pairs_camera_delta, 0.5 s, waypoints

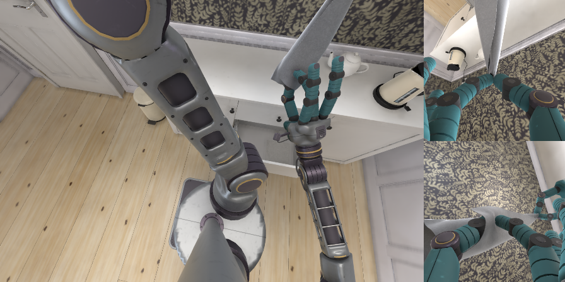R 283 -210 574, -28 -94 -20, 18 15 -97, 0, tips 0 -13 233, 37 124 232, 0 13 235, -37 124 232. L 334 -430 332, 38 0 93, -67 -69 28, 0, tips 0 13 232, 37 -124 232, 0 -14 236, -37 -124 232. Camera 1739, 0 -37 -93

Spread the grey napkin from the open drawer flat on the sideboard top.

R: thumb thumb_x=+0 thumb_y=+16 thumb_z=-7 index index_x=+0 index_y=+0 index_z=+0 middle middle_x=+0 middle_y=-23 middle_z=-11 ring ring_x=+0 ring_y=+0 ring_z=+0 | L: position x=+0 y=+0 z=+0 grip=+1 thumb thumb_x=+0 thumb_y=-13 thumb_z=-5 middle middle_x=+0 middle_y=+21 middle_z=-9
